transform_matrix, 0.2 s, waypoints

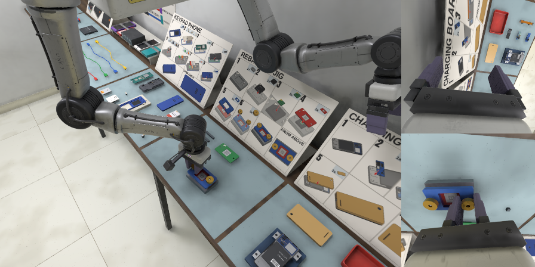R 274 -60 49, 0 1 -100, -97 -25 0, 24. L 616 274 329, 38 0 -93, 0 -100 0, 94. Base. Camera 683 -358 747, -54 43 -73, 62 79 0
right matrix: 0.245 -0.969 0.000 0.274 -0.969 -0.245 0.010 -0.060 -0.010 -0.002 -1.000 0.049; gripper: 0.024
left matrix: 0.927 -0.001 0.376 0.616 -0.002 -1.000 0.002 0.274 0.376 -0.002 -0.927 0.329; gripper: 0.094
base: 0.000 0.000 0.000

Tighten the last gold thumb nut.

right matrix: -0.118 -0.993 0.004 0.274 -0.993 0.118 0.010 -0.059 -0.010 -0.002 -1.000 0.050; gripper: 0.022
left matrix: 0.926 -0.001 0.376 0.617 -0.002 -1.000 0.002 0.273 0.376 -0.002 -0.926 0.329
